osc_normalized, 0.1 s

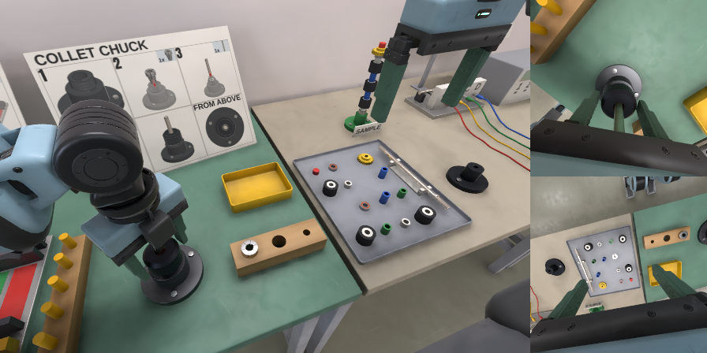R 436 -323 1070, 0 0 -100, 0 100 0, 110. L 456 56 875, 0 0 -100, 58 -81 0, 64. Base. Camera 215 -28 1235, 67 -24 -70, -34 -94 0

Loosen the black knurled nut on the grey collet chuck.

[0.000, 0.000, 0.000, 0.000, 0.000, 0.000, -1.00, 0.004, -0.001, -0.002, -0.003, -0.002, -0.336, -0.17, 0.000, 0.000, 0.000]
